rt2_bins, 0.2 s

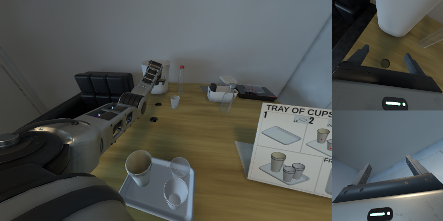R 83 -425 835, 23 -2 97, -50 -86 10, 97. L 662 586 174, 49 53 -69, 73 -68 0, 99. Base. Head 38 35. Camera 109 54 472, 65 50 -57, 62 -79 0

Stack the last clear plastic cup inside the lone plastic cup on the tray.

0 128 128 128 128 128 128 30 130 123 126 128 128 125 25 128 128 128 128 128
